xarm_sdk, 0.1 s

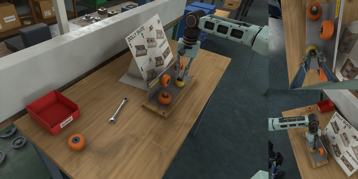R 338 -561 93, 0 0 -100, 100 -8 0, 22. Camera 408 220 615, 16 -74 -65, -97 -25 5
arm.set_servo_cartesian([338.3, -561.3, 93.3, -180.0, 0.1, 85.6])
arm.set_gripper_position(133)

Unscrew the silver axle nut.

arm.set_servo_cartesian([338.3, -561.3, 93.3, -180.0, 0.1, 58.6])
